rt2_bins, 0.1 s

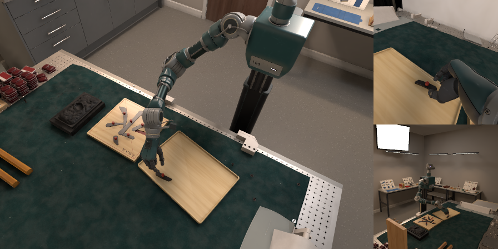R 592 -196 864, 3 41 -91, 99 8 7, 13, tips 15 27 125, 15 67 126, 7 43 75, -10 40 66, -22 39 60. Base. Camera 1005 106 1811, -56 -26 -78, -50 86 7

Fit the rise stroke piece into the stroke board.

0 129 129 127 128 127 132 219 128 128 128 128 128 128 128 128 128 128 128 128 128 128 128 128 128 128
